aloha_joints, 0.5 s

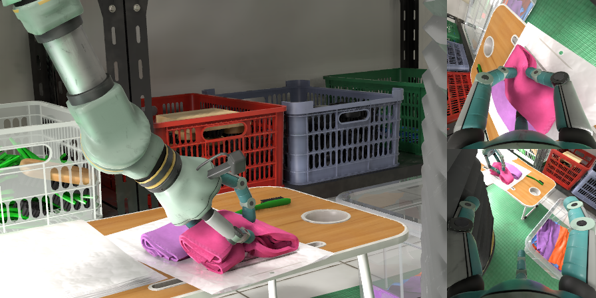R joints 10 43 -42 115 95 -48 67, 356 -53 457, 18 87 -46, 91 -32 -25, 142, tips 0 -82 147, 71 41 147, -71 41 147. L joints 13 71 -84 87 41 30 58, 304 392 306, 58 -50 -64, -80 -50 -34, 18, tips 0 17 146, 14 -9 145, -15 -9 145. Torso joints 30. Camera -608 178 594, 95 24 -19, 24 -97 -5
[0.231, 1.247, -1.467, 1.510, 0.711, 0.523, 1.015, 0.13, 0.000, 0.017, 0.146, 0.014, -0.009, 0.145, -0.015, -0.009, 0.145, 0.172, 0.744, -0.727, 2.006, 1.663, -0.846, 1.165, 1.00, 0.000, -0.082, 0.147, 0.071, 0.041, 0.147, -0.071, 0.041, 0.147, 0.030]

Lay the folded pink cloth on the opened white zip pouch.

[0.230, 1.207, -1.471, 1.457, 0.697, 0.535, 1.022, 0.30, 0.000, 0.028, 0.147, 0.024, -0.014, 0.146, -0.024, -0.014, 0.146, 0.171, 0.744, -0.726, 2.006, 1.663, -0.846, 1.164, 1.00, 0.000, -0.082, 0.147, 0.071, 0.041, 0.147, -0.071, 0.041, 0.147, 0.030]
